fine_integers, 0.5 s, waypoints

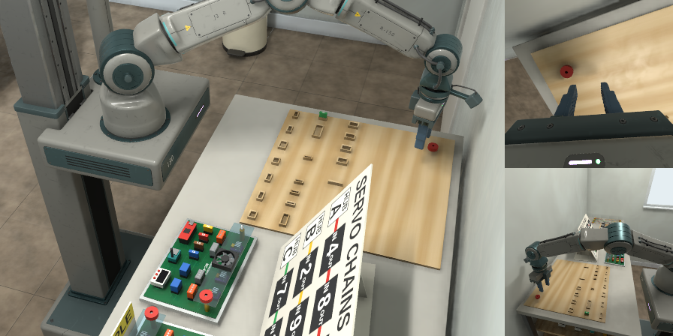R 719 144 914, 0 0 -100, -22 -98 0, 38. Base. Camera 652 -1046 1835, -21 71 -67, 96 28 0
71857,14387,91403,-31195,3506,34,3843,0,0,0

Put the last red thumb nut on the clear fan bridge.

75161,17893,90350,-31399,368,-96,3843,29,3,-5
